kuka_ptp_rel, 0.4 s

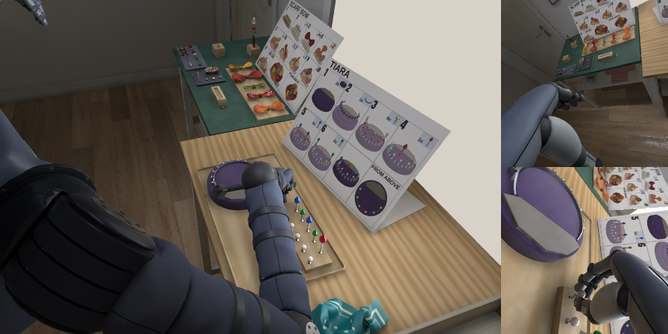R joints 30 29 -47 103 15 -65 9, 564 -128 49, 24 -25 -94, 80 59 5, 4, tips 15 38 124, 23 58 125, 6 56 124, -10 41 58, -21 40 53. L joints 63 120 -43 117 110 -67 5, 343 496 407, 0 0 -100, -100 0 0, 96, tips 15 12 123, 21 -106 124, 4 -106 125, -13 -107 122, -28 -104 102. Torso joints 771. Base. Camera 7 -477 738, 59 47 -66, 63 -78 1

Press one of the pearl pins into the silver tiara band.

R: PTP_REL {A1 0.84, A2 -5.78, A3 -1.59, A4 4.50, A5 -4.17, A6 -6.86, A7 3.41}
R: GRIP(0.0)
R: SET_ring({ring_x 0.1, ring_y 1.2, ring_z -1.0})
R: SET_little({little_x -0.1, little_y 0.9, little_z -1.0})
L: PTP_REL {A1 0.00, A2 -0.02, A3 -0.06, A4 -0.07, A5 0.01, A6 0.01, A7 -0.07}
